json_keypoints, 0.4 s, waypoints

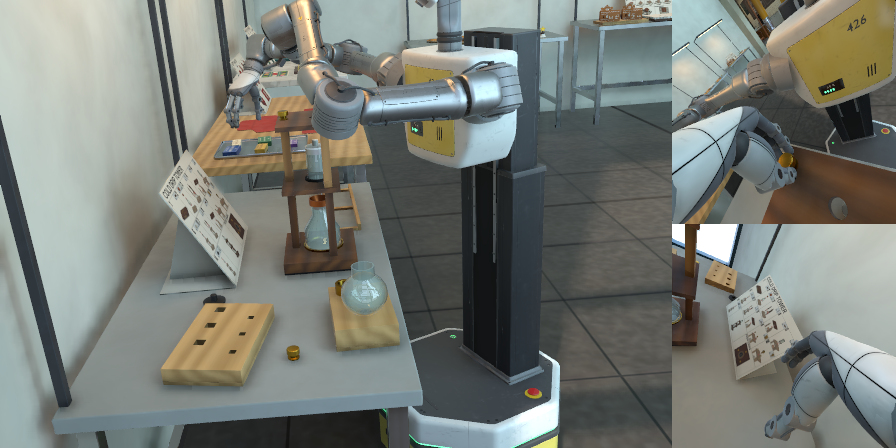R 442 -521 315, 0 0 -100, 92 39 0, 89, tips 10 -1 133, 26 104 135, 7 104 135, -11 44 71. L 359 -149 408, 0 -1 -100, 93 37 0, 18, tips 16 -33 134, 26 -67 135, 7 -67 135, -11 -45 61. Base. Camera 1101 1450 727, -40 -85 -35, -89 45 -7
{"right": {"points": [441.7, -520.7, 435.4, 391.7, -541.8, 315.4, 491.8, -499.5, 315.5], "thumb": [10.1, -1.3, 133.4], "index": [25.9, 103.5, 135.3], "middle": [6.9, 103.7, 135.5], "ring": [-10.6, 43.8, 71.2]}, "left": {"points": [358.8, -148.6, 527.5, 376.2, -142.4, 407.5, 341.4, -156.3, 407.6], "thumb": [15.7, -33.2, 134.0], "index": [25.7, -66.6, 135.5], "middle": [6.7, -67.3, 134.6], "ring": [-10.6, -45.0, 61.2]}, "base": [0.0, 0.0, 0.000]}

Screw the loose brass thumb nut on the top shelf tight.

{"right": {"points": [441.1, -520.0, 435.5, 391.0, -541.1, 315.5, 491.3, -498.8, 315.5], "thumb": [10.4, -1.3, 133.4], "index": [26.3, 103.6, 135.3], "middle": [6.8, 104.1, 135.4], "ring": [-10.7, 43.8, 71.3]}, "left": {"points": [359.0, -148.9, 525.7, 369.5, -146.0, 405.7, 347.9, -152.8, 405.7], "thumb": [17.2, -47.2, 130.5], "index": [24.7, -58.9, 133.6], "middle": [6.8, -62.8, 133.1], "ring": [-10.6, -47.0, 60.2]}, "base": [0.0, -0.1, -0.001]}
